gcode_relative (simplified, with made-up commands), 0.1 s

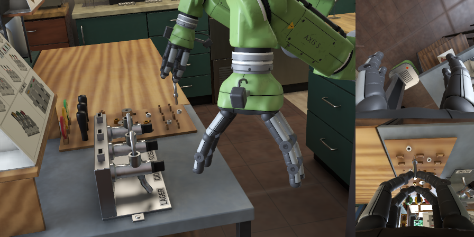R 443 -293 136, 39 1 -92, 0 100 1, 4, tips 18 -9 147, 18 11 147, -18 6 145, -18 -6 145. L 422 359 169, 11 16 -98, 84 -54 0, 126, tips 18 74 147, 18 -74 147, -18 -74 147, -18 74 147. Base. Camera 607 924 501, -13 -92 -38, -98 17 -7

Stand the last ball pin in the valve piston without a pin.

T1 G91 G1 X8.6 Y15.9 Z1.6 A-0.7 B-0.4 C0.4 S0.0
T2 G91 G1 X0.4 Y0.0 Z-0.1
